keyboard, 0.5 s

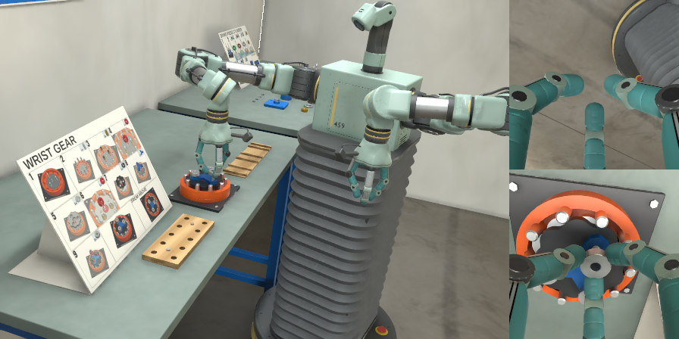R -55 588 1344, 1 100 0, -65 0 -76, 20, tips 0 -17 146, 17 10 146, -15 8 146. L 332 536 1160, 0 100 0, -76 0 66, 21, tips 0 18 146, 16 -9 147, -16 -9 147. Base. Camera 676, 4 39 92, 99 -11 0

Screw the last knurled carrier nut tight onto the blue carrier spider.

R> f10 x15 L> x1
